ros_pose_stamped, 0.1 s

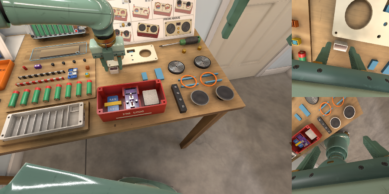R 453 -158 288, 0 0 -100, 0 -100 0, 110. L 553 210 32, 0 1 -100, 33 -94 -1, 46. Base. Camera 183 12 446, 52 9 -85, 17 -99 0
right_pose: {position: {x: 0.4525, y: -0.1584, z: 0.2882}, orientation: {x: 1.000, y: 0.000, z: -0.001, w: 0.000}}
right_gripper: {position: 0.1100}
left_pose: {position: {x: 0.5526, y: 0.2102, z: 0.0319}, orientation: {x: -0.986, y: -0.167, z: -0.002, w: 0.004}}
left_gripper: {position: 0.0458}
base: {forward: 0.0000, left: 0.0000, turn_left: 0.000}

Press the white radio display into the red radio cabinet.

right_pose: {position: {x: 0.4525, y: -0.1585, z: 0.2882}, orientation: {x: 1.000, y: 0.000, z: 0.000, w: 0.000}}
left_pose: {position: {x: 0.5526, y: 0.2094, z: 0.0236}, orientation: {x: -0.986, y: -0.167, z: -0.002, w: 0.003}}
